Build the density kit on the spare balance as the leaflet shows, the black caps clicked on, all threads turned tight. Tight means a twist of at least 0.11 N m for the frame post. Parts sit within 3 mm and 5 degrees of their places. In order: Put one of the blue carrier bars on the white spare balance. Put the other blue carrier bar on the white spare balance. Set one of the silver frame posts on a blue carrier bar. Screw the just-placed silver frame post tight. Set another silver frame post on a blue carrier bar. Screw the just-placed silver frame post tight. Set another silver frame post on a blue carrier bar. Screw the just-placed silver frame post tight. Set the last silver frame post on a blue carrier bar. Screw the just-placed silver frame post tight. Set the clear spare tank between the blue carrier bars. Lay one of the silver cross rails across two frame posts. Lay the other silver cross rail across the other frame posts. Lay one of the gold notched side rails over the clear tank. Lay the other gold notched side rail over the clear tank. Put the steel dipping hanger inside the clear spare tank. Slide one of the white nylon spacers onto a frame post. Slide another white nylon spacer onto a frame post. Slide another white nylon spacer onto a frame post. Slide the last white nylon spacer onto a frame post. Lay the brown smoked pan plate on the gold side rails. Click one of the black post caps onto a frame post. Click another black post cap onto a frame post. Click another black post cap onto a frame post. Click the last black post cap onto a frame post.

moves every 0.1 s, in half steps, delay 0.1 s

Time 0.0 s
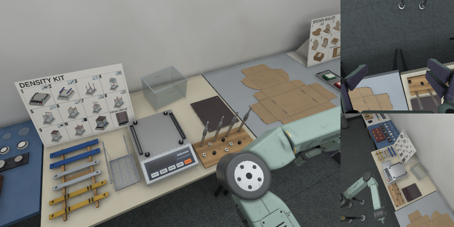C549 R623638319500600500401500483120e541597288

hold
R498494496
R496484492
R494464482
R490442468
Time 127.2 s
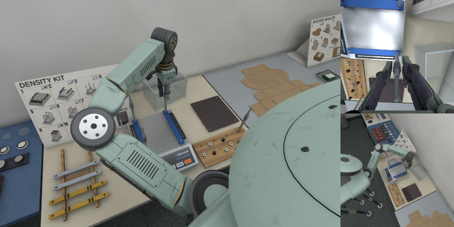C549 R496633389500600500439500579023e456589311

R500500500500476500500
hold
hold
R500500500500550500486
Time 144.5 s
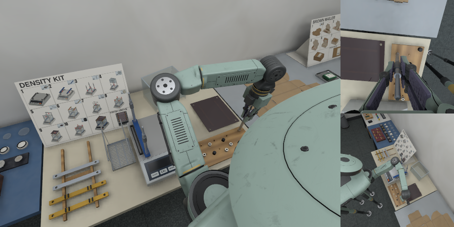C549 R586648373501600500547500412013e498597355

R488460495500486500500
R468466489500464500500e472480480
R446476481500440500500e452500479
R428482477499420502500e437496466
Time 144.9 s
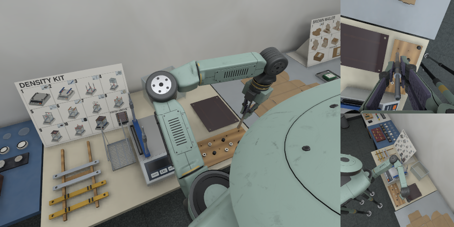C549 R581640372501600501565500424013e495593352

R418482474499408502500e430494456
R413480470499402502500e425496449
R413482470499402502500e427484435
R415484471497402500500e431488433
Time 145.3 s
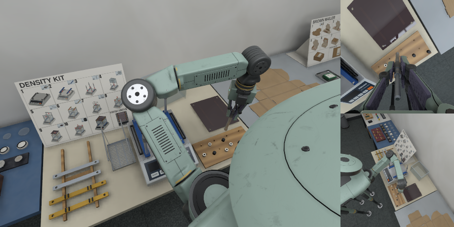C549 R563636366501600501598499483013e479592342

R410482470497398500500e432494429
R412482472499400502500e436484417
R413482470499402502500e442490416
R413480470499402502500e446500417
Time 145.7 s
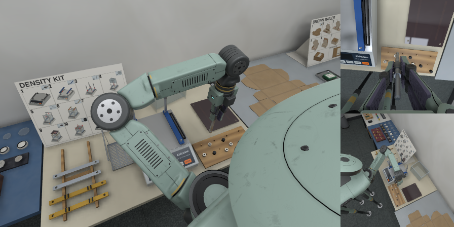C549 R541632358500600501578499563013e461589321

R412482472499400502500e454490405
R412482472497400500500
R416482473500404500500
R428488474499418502500
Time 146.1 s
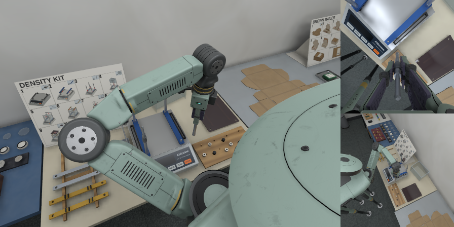C549 R522628352500600501514499599013e452586297

R444496480499434502500e491486426
R466506491500460500500e495498459
R483514496500482500500
R494510498499494502500
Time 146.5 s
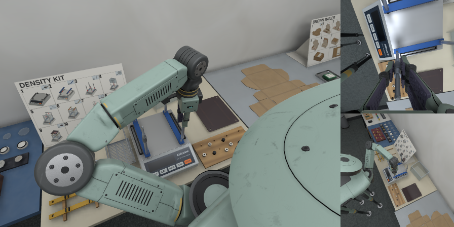C549 R514629349500600500480500598013e451584286

hold
R500500500500500500500
hold
hold
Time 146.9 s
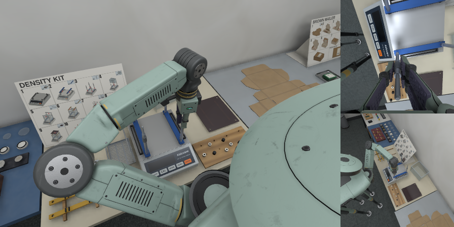C549 R513629349500600500480500598013e451584286

R502502501
R502506501
R502508501
R500508500
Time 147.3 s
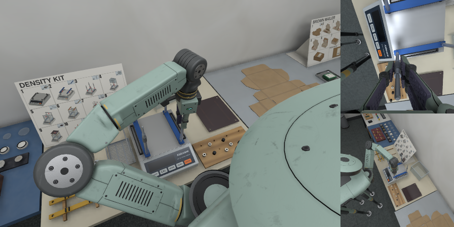C549 R514630349500600500480500598013e451584286

R500508500
R500508500
R500508500
R500508500
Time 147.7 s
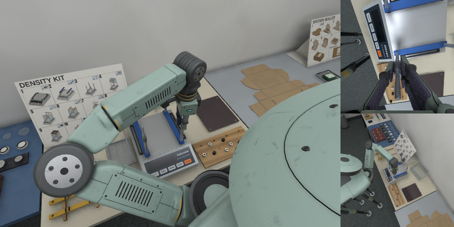C549 R514632349500600500480500598013e450585286

R500506500
R500500500
hold
hold
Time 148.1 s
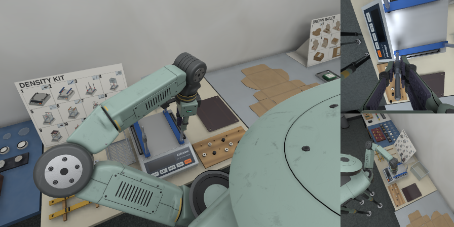C549 R514632349500600500480500598013e450585286

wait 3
R499500502500548500500
R499500502500594500500
R500500503498608499500e476572555
R500500503501612498500e483558543
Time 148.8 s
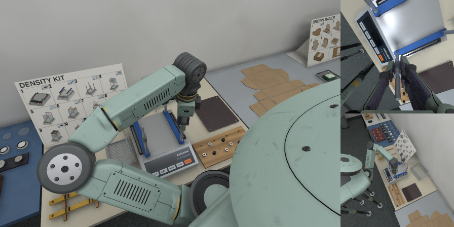C549 R514632349500600500514500599013e448590290

R500500503501612498500e493526518
R502500501501612498500e499506504
R500500500501612498500e499506502
R500500500501612498500e500502500
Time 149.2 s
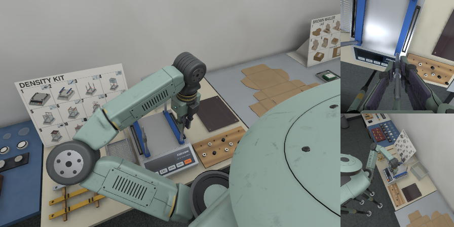C549 R514632349500600500589500545013e446598296

R502500501501610498500e500498497
R502500501501612498500e501496496
R500500500500614497500e501498496
R500500500500614497500e500502497
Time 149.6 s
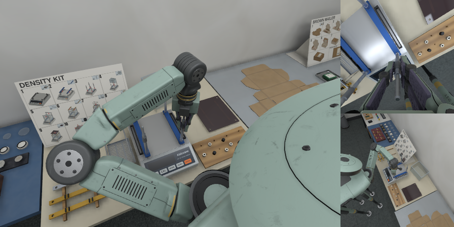C549 R514632349500600500593500464013e446597296

R500500500500614497500e500502500
R500500500498614499500e499502502
R500500500500610497500e500502500
R500500500500610497500e499506502
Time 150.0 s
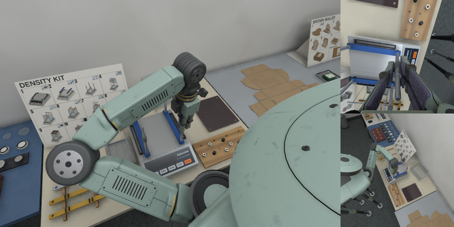C549 R514632349500600500534500406013e446598296

R500500500498612499500e499504504
R500500500498612499500e499504504
R500500500500612500500e499502502
R500500500500614500500e499502502
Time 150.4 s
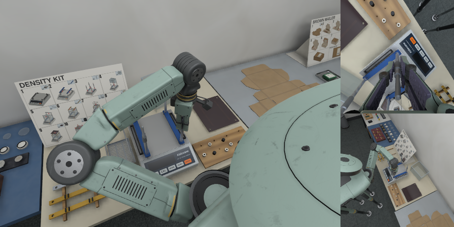C549 R514632349500600500462500407013e446598296

R500500500500614500500e499502502
R500500500501612498500e500500500
R500500500500612497500e500498497
R499500502500614497500e501496496
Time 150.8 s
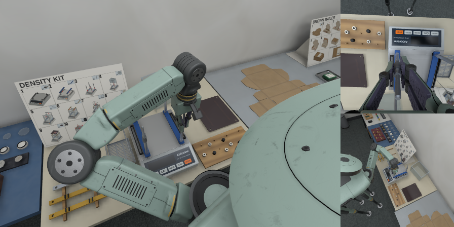C549 R514632349500600499405500467013e446599297

R499500502501612498500e497520513
R499500502503598500510e497516510
R499500502502516501500e505472478
R499500502500430500500
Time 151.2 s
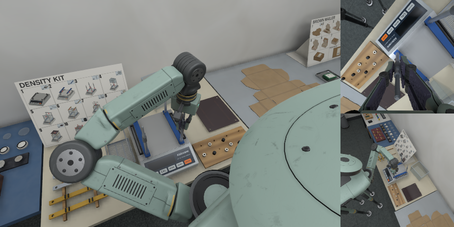C549 R514632349500600500412500547016e446598296

R501500498500390500500
R500500500500382500500e511462470
R500500500500384500500e502492491
R500500500500382500500e500500497
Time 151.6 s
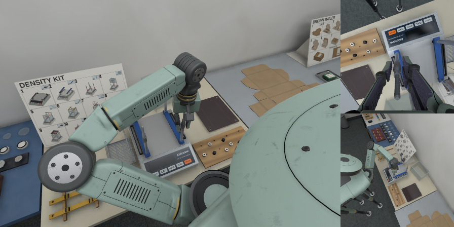C549 R514632349500600499402500480023e448589290

R500500500500386500500e500500497
R500500500500386500500e500500497
R500500500500384500500e500500500
R500500500499384502500e499504504
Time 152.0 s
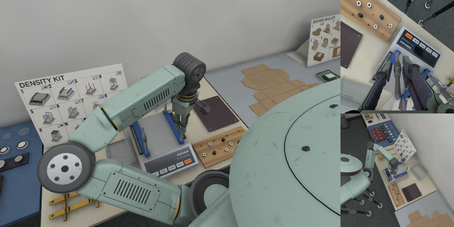C549 R514633349500600500454500411023e449589289

R500500500499382502500e499504504
R500500500500382500500e500502500
R500498500500382500500e500498497
R500500500500384500500e501496496
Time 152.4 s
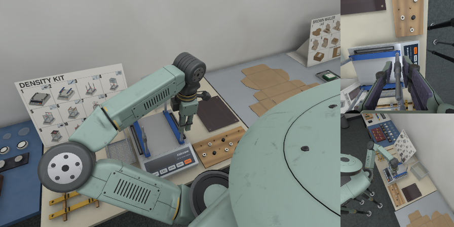C549 R514632349500600499549499413023e448589289

R500500500499382502500e499502502
R500500500499382502500e500502503
R500500500500382500500e501498498
R500500500500386500500e501496496
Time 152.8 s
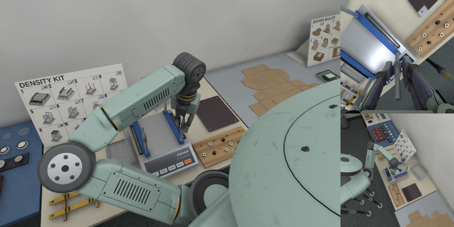C549 R514632349500600499596499473023e449589289

R500500500499384502500e499500502
R500500500499384502500e499504504
R500500500500382500500e500502500
R500500500500384500500e500500500
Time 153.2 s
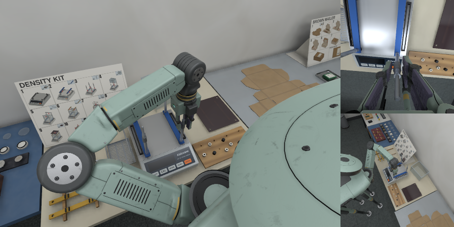C549 R514632349500600499582500557023e448589289

R500500500499384502500e502498501
R500500500499386502500e506488492
R500500500500384500500e510480485
R500500500500392500500e516464474
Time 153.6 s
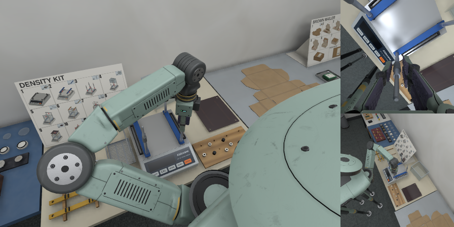C549 R514632349500600500497500600023e450587287

R500500500500432500500
R500500500500476500500
hold
hold
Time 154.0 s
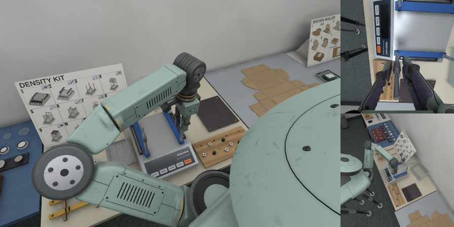C549 R514633349500600500457500590023e452582284

R500500500500550500485
R501500498500598500500e471566548
R500500500500616500500
R499500502500618500500
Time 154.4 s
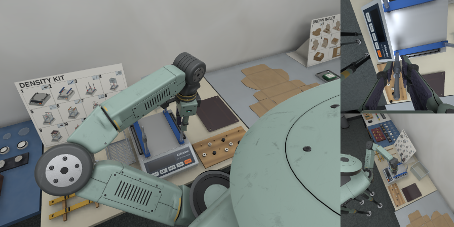C549 R514632349501600500502500600015e447593292

R499500502500620500500e490538531
R499500502501616498500e498512509
R500500503501616498494e500500500
R500500503503616500500e501496498
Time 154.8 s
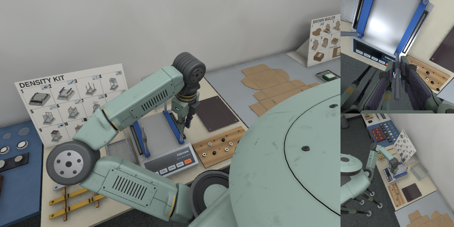C549 R514632349501600499572500569014e446598296

R502500501503616500500e500498497
R502500501501616498500e501498498
R500500500501618498500e500502500
R500500500501616498500e499506502
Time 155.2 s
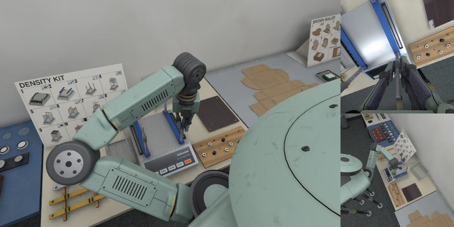C549 R514633349500600499597500477013e446598296

R502500501501614498500e500504503
R502500501500616500500e499504504
R500500500500618500500e501496498
R500500500498620499500e499494494
